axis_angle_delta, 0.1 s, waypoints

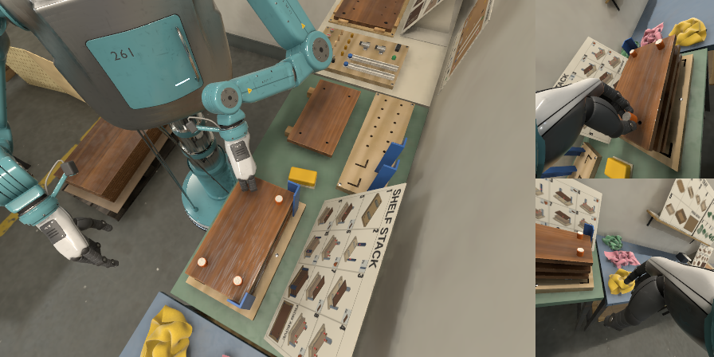R 437 -231 221, 2 25 -97, 100 5 3, 50, tips 15 2 124, 15 91 126, 6 43 74. L 392 106 181, 0 0 -100, -100 -3 0, 12, tips 14 -33 124, 23 -60 125, 6 -59 126. Base. Camera 715 79 808, -44 12 -89, 38 92 -6

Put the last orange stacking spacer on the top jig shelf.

right position: 0.0 0.0 0.0; gripper: 4.9; thumb: 0.0 0.0 0.0; index: 0.1 0.0 -0.1; middle: 0.0 0.0 0.0
left position: 0.0 -0.1 -0.8; rotation: -0.28 -0.14 0.95 0.3; gripper: 0.0; thumb: 0.0 -1.0 -0.3; index: 0.0 0.3 -0.1; middle: 0.0 0.6 -0.2
base: 0.0 0.0 0.0
